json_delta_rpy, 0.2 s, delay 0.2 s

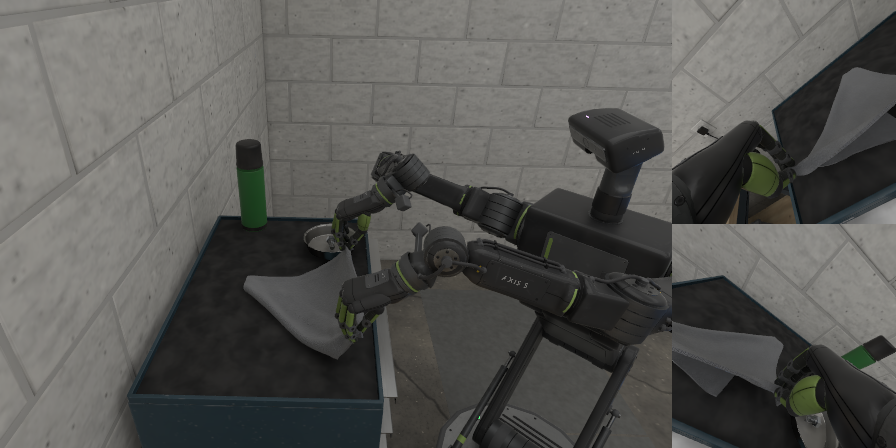R 405 -412 124, 10 -10 -99, 68 -72 14, 0, tips 16 42 123, 21 56 126, 5 52 126, -13 47 122, -27 49 109. L 591 -211 124, 12 -12 -99, -69 70 -17, 0, tips 16 -34 124, 22 -49 125, 8 -48 126, -13 -47 122, -28 -49 109. Camera 1040 188 673, -61 -62 -49, -72 70 2

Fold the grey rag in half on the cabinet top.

{"right": {"position": {"x": -4.0, "y": 2.6, "z": 39.5}, "rotation": {"roll": -2.4, "pitch": -1.9, "yaw": 0.0}}, "left": {"position": {"x": -4.3, "y": 2.7, "z": 39.9}, "rotation": {"roll": -1.6, "pitch": -2.2, "yaw": 0.5}}}
